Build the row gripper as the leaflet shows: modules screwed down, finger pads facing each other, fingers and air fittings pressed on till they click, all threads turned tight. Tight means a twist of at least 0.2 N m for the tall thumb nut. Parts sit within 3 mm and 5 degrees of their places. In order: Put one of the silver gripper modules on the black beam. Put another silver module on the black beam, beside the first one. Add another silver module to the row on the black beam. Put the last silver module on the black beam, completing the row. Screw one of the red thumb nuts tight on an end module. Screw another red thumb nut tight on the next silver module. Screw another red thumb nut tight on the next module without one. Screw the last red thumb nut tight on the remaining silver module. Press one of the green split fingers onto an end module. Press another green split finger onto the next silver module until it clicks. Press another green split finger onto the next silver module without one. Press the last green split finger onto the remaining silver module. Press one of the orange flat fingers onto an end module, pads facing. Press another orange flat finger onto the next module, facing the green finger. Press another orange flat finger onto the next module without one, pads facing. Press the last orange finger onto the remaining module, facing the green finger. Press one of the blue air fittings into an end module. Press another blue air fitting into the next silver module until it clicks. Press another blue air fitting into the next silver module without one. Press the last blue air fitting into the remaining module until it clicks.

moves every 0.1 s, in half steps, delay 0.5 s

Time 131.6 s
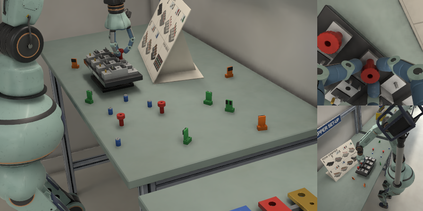C526 R455652692500600500560500420027t500479645i519507646m483516646e413529646

R532484434500488500500i503505501m495498501
R540508416499484501500t500496501i502504501
R544520405497482500500i501503500
R546524401499482499500i501502500
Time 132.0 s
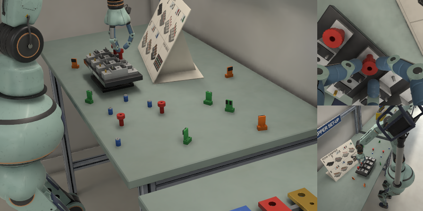C526 R456645691500600500561500421027t500479645i519507646m483515646e409527642

R546526401499482499500
R547526399499482499500
R547526399499482499500
R546526398497482500500
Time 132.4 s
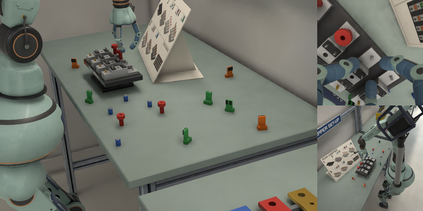C526 R464644674499600500569501428035t500475647i522512647m479513647e409526637

R546526398497482500500
R546526401499482499500
R546526401499482499500
R546526401496482498500
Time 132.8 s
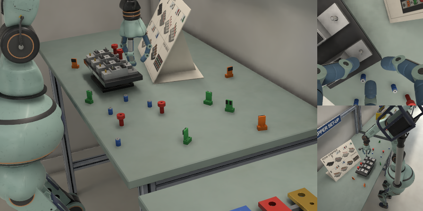C526 R474650652500600501578501438036t500474647i523513647m478513647e414527634

R544526405496482498500
R542524412499484499500
R532522434499488499500
R520520456499492499500
